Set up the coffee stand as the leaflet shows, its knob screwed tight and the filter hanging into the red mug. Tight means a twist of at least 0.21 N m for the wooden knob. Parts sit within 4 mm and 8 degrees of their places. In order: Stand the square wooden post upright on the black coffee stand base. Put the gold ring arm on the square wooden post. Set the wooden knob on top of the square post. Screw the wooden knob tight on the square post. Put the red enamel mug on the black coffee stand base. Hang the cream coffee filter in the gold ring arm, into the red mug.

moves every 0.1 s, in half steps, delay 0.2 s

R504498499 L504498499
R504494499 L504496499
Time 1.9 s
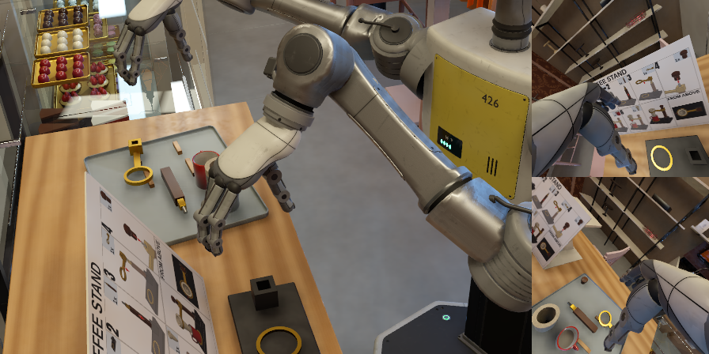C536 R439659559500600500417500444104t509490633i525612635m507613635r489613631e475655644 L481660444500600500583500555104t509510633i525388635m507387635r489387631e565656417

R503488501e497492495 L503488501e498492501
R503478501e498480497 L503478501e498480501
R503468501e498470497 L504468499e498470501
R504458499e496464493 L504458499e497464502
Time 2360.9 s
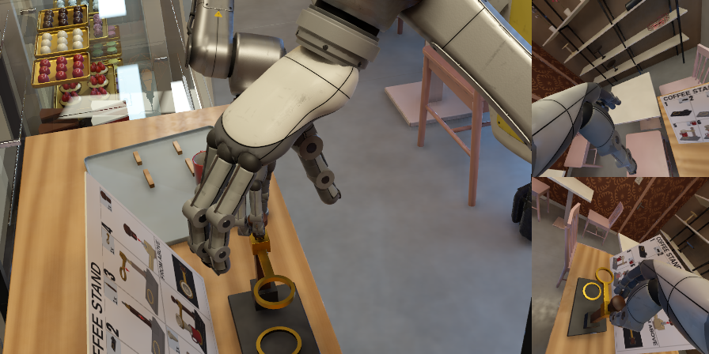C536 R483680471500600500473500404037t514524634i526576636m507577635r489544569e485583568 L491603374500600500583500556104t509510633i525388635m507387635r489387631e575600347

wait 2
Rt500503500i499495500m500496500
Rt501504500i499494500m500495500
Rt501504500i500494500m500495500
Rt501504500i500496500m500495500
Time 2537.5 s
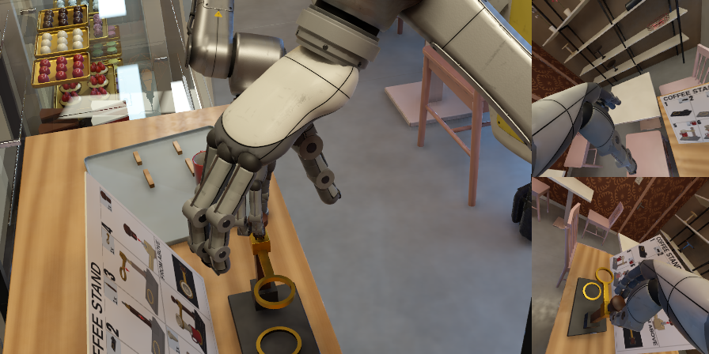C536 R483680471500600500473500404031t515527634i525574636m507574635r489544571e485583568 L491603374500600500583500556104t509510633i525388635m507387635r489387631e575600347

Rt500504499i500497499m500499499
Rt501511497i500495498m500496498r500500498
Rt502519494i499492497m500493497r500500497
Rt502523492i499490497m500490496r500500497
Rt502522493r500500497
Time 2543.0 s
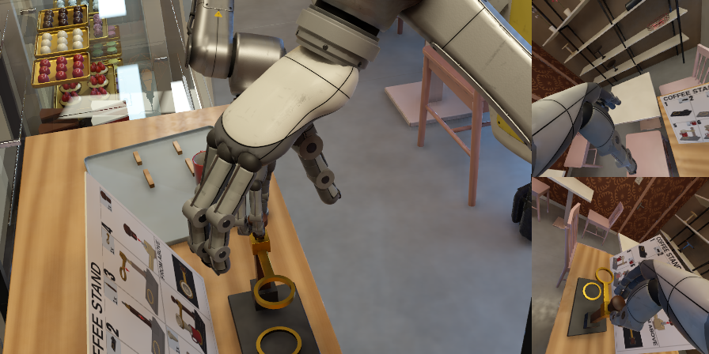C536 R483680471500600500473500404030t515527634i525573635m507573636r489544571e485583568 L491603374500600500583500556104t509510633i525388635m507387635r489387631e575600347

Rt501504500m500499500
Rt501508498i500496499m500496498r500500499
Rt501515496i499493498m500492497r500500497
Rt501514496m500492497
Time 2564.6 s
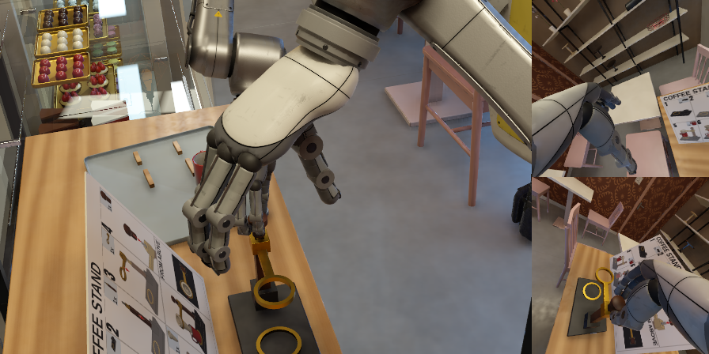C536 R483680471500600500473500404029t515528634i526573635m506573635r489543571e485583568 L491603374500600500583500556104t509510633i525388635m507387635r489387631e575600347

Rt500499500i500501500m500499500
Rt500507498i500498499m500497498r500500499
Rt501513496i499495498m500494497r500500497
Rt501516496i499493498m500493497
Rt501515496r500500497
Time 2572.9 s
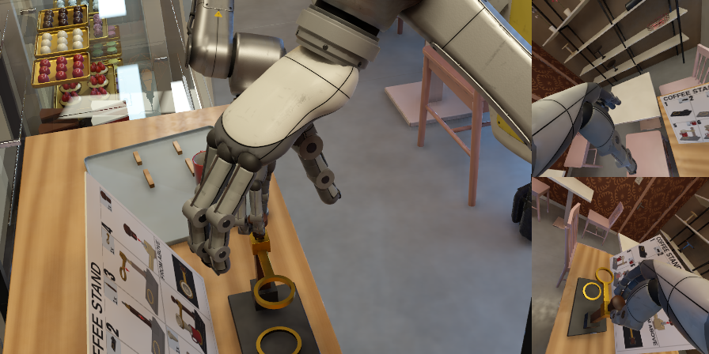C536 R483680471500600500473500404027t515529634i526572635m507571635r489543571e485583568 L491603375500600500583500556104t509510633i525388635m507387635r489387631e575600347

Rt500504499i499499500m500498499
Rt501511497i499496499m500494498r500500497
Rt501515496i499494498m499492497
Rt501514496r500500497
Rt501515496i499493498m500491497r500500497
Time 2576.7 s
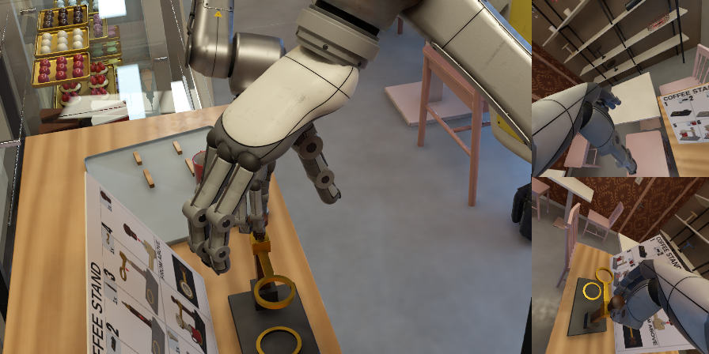C536 R483680471500600500473500404025t515529634i525571635m507570635r489543569e485583568 L491603375500600500583500556104t509510633i525388635m507387635r489387631e575600347

Rt500499500i500502500m500502500
Rt499497500i500503500m500503500
hold
Ri500502500m500504500r500500501
Ri500502500
hold
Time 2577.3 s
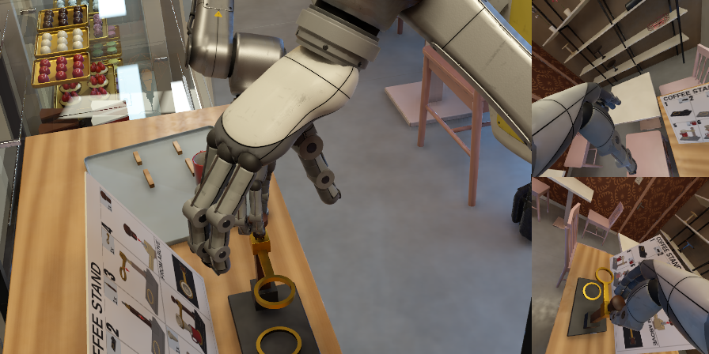C536 R483680471500600500473500404032t515526634i525574635m507574635r489543570e485583568 L491603374500600500583500556104t509510633i525388635m507387635r489387631e575600347

hold
Ri500501500
hold
Rt501503500i500498500m500497500r500500501
Rt501505500i500496500m500495500
Rm500495500
Rt501504500i500496500m500495500
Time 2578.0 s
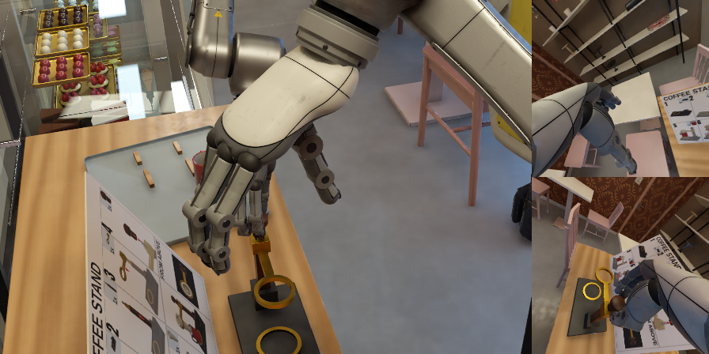C536 R483680471500600500473500404032t515527634i525575635m507575635r489543571e485583568 L491603374500600500583500556104t509510633i525388635m507387635r489387631e575600347

Rt500499500i500496500
Rm500499500
Rt501508498m500496498r500500499
Rt502518495i499495498m499492496r500500497
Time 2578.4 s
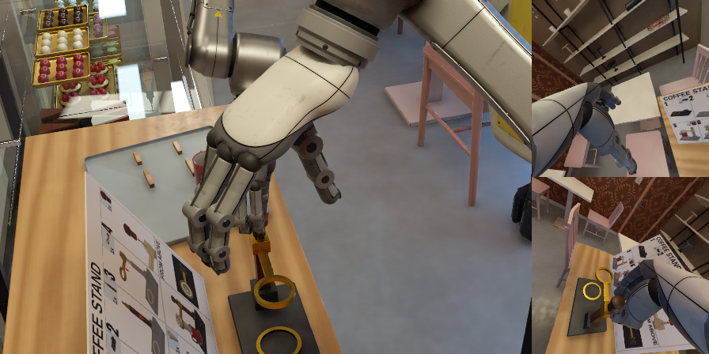C536 R483680471500600500473500404026t515528634i525570635m507570636r489543572e485583568 L491603375500600500583500556104t509510633i525388635m507387635r489387631e575600347

Rt502521494i499493497m499491496
Rt501515496i499495498m500493497r500500497
Rt501515496i499494498r500500497
Rt500507498i500497499m500496499r500500499
Rt500500499i500499500m499500500r500500502
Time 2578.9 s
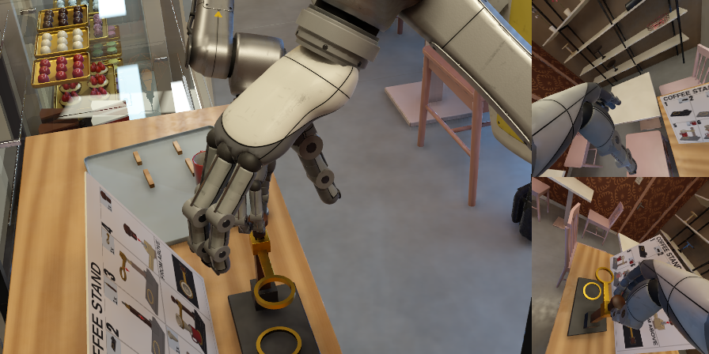C536 R483680471500600500473500404022t515531633i525570634m506569635r489543569e485583568 L491603375500600500583500556104t509510633i525388635m507387635r489387631e575600347

Rt500499500i500501500r500500502
Rm500501500
Rt500500501i500502500m500501500
Rt500499500m500502500
Rt500498499i500503500m500503499
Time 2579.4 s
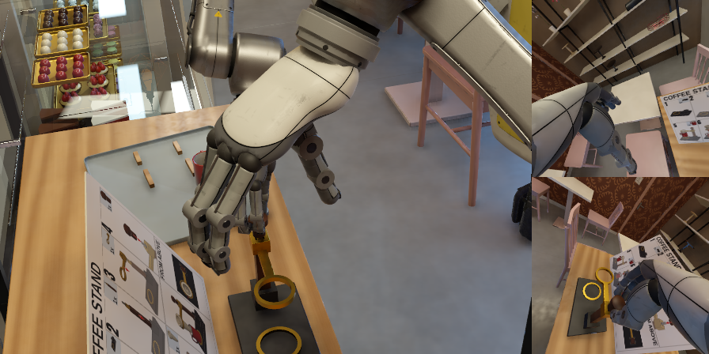C536 R483680471500600500473500404027t515529634i525571635m506571635r489543569e485583568 L491603374500600500583500556104t509510633i525388635m507387635r489387631e575600347

Rt500498499i500502500m500503500
Rm500503500r500500501
Rt500499501i500502501m500503501
Rt500499501i500502501r500500502
Rt500499501i500502501
Rt500499500i500501500m501501500
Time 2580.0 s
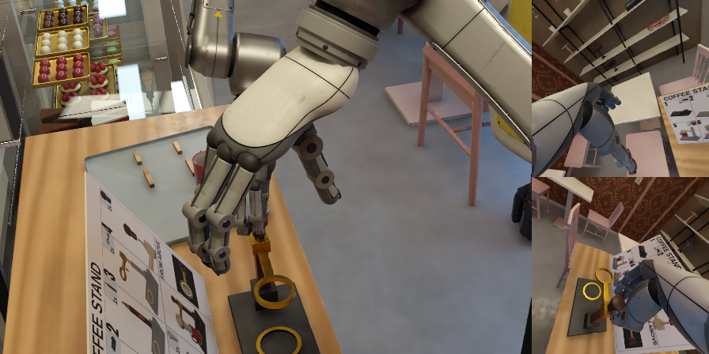C536 R483680471500600500473500404033t515526634i526575635m506576635r489543570e485583568 L491603374500600500583500556104t509510633i525388635m507387635r489387631e575600347

Rt500499500i500501500
Rt501504500i500496500m500497500
Ri500495500m500495500
Ri500494500
Rt501504500i500496500m500495500
Rt500501500i500499500m500499500
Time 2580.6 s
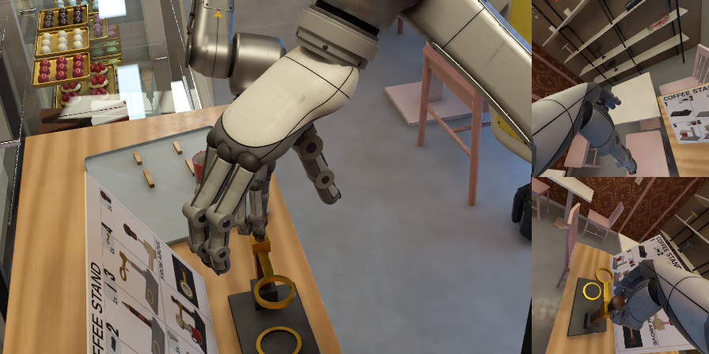C536 R483680471500600500473500404027t515529634i526571636m507572635r489543571e485583568 L491603375500600500583500556104t509510633i525388635m507387635r489387631e575600347

Rt501509498i499496499m500497499r500500499
Rt501517495i499492497m500493497r500500497
Rt502522493i499490496m499491496
Rt501520494i499490497r500500497
Rt502521493i498489497m499490496r500500497
Rt502522493i498488497r500500497
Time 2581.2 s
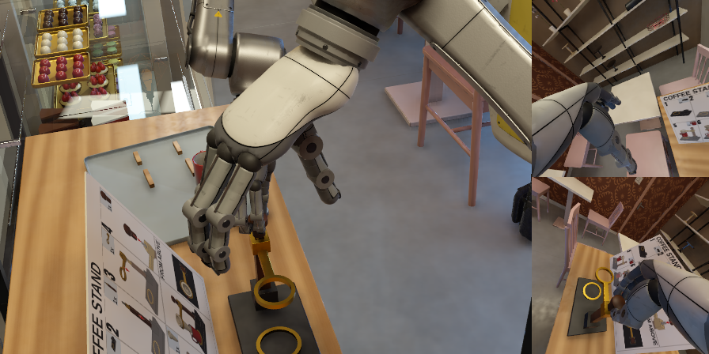C536 R483680471500600500473500404022t516532634i526569635m506570634r489544568e485583568 L491603375500600500583500556104t509510633i525388635m507387635r489387631e575600347

Rt501522493r500501497
Rt501521494i498489497r500501497
Rt501511497i499495498m500496498r500500499
Rt500501500i500501500m500501500r500499502
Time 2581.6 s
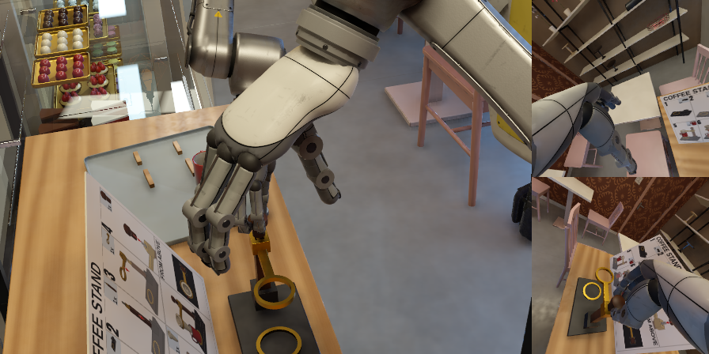C536 R483680471500600500473500404021t515532634i526569635m506569634r489544564e485583568 L491603375500600500583500556104t509510633i525388635m507387635r489387631e575600347

Rt500499500
Ri500501500
Rm500501500
Rt500500499i500501500
Rt499496499i500504500m500505500
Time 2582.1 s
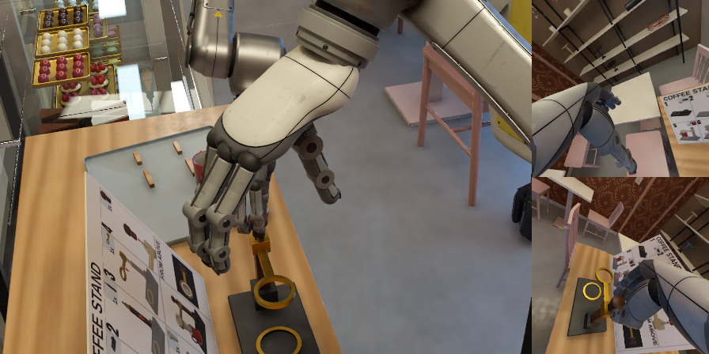C536 R483680471500600500473500404026t515529634i526571635m506571635r489543566e485583568 L491603374500600500583500556104t509510633i525388635m507387635r489387631e575600347

Rm500504500
Rm500502500
Ri500502500m500501500r500500502
Rt500500501i500502500r500500504
Rt500500501m501502501r500500504
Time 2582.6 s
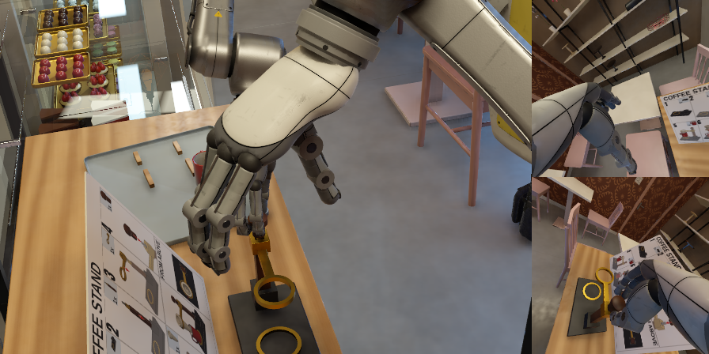C536 R483680471500600500473500404033t515525633i526575635m506575635r489543566e485583568 L491603374500600500583500556104t509510633i525388635m507387635r489387631e575600347

Rt500500501r500500503
hold
Rt500503500i500497500m500497500r500500501
Rt501505500i500495500m500495500
Rt501505500m500495500
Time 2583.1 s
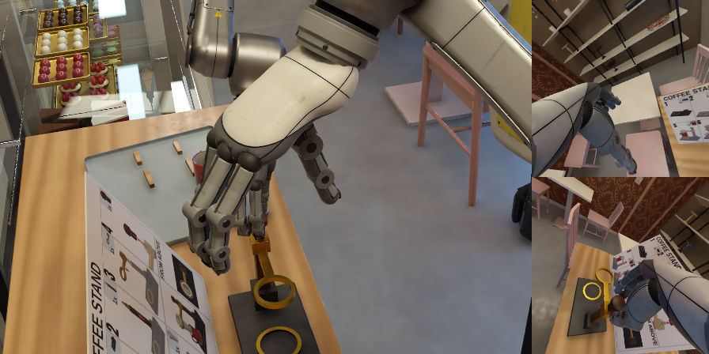C536 R483680471500600500473500404034t514526634i526576635m507576635r489543571e485583568 L491603374500600500583500556104t509510633i525388635m507387635r489387631e575600347

Rt501504500i500495500m500495500
Rt500502500i500499500m500499500
Rt501510497i499496499m500496498r500500498
Rt502519494i499493497m500492496r500500497
Rt502521493i499491497m500490496r500500497
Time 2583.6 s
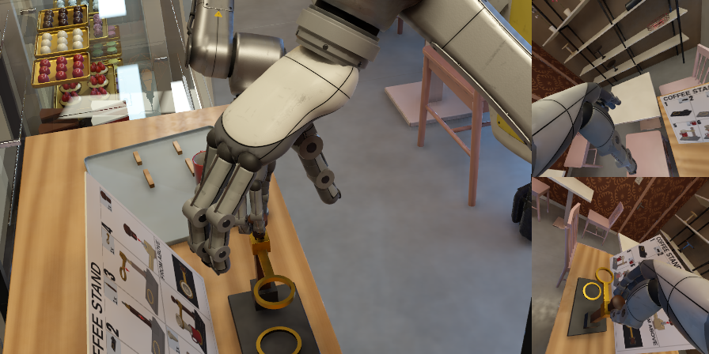C536 R483680471500600500473500404025t515530634i526570635m507571635r489543571e485583568 L491603375500600500583500556104t509510633i525388635m507387635r489387631e575600347

Rt502522493i499489497m499489496r500500497
Rt502522493r500500497
Rt502522493r500500497
Rt502521493r500501497
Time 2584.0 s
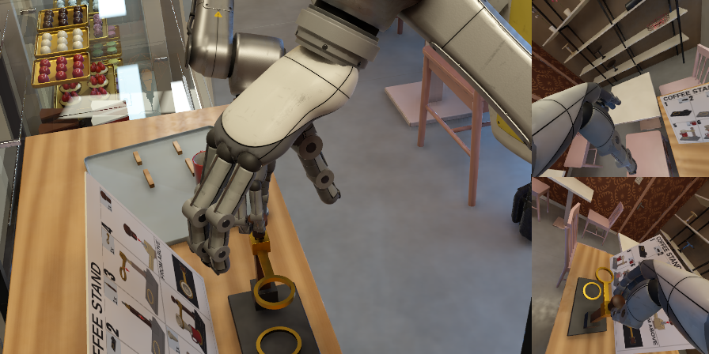C536 R483680471500600500473500404021t516532634i526569635m506570635r489543567e485583568 L491603375500600500583500556104t509510633i525388635m507387635r489387631e575600347

Rt501520494i498491498m500491497r500501497
Rt501510498i499496499m500496499r500500499
Rt500501500i500500499m500499500r500499502
Rt500499500i500501500m500501500
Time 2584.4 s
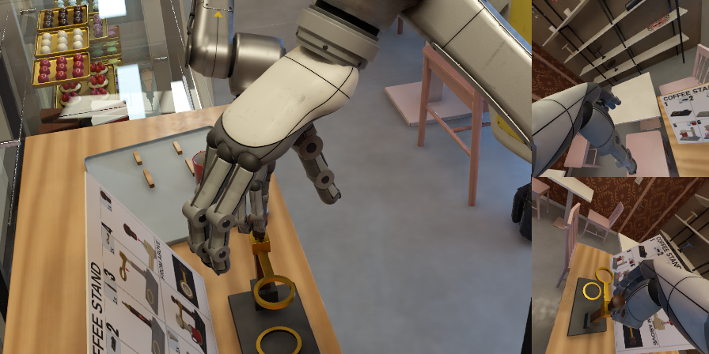C536 R483680471500600500473500404022t515531634i526569635m506569635r489544563e485583568 L491603375500600500583500556104t509510633i525388635m507387635r489387631e575600347

hold
Rt500500499i500501500m500501499
Ri500501500m500501500
Rt499496500i500505500m500505500
Rt499495500r500500503
Ri500504500r500500504
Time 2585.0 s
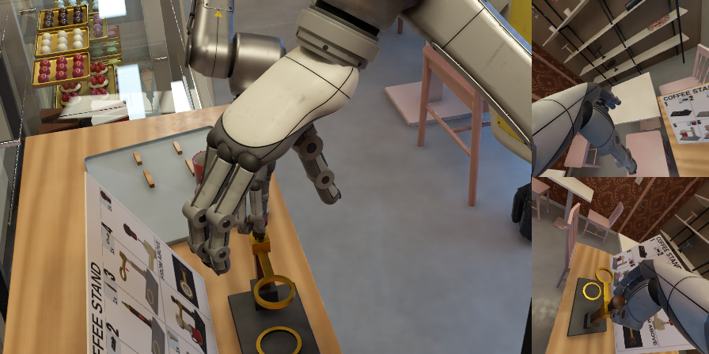C536 R483680471500600500473500404028t515528634i526572635m506572635r489543566e485583568 L491603374500600500583500556104t509510633i525388635m507387635r489387631e575600347

Rt500498500i500502500m501502500r500500504
Rr500500503
hold
hold
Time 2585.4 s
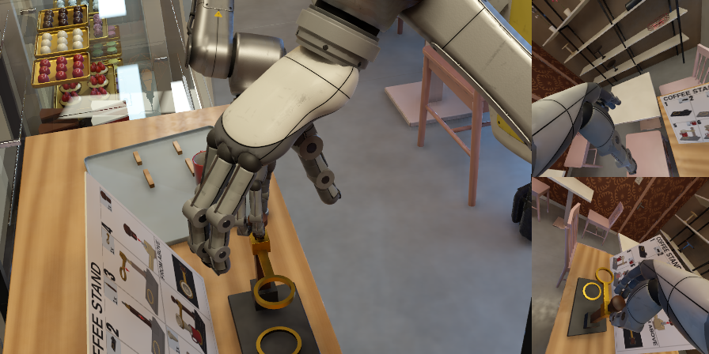C536 R483680471500600500473500404036t514524634i526576635m507577635r489543571e485583568 L491603374500600500583500556104t509510633i525388635m507387635r489387631e575600347

hold
Rt500503500i500497500m500497500
Rt501504500i500496500m500495500
Ri500496500
Rt500503500i500496500m500495500
Rt500503500i500496500
hold
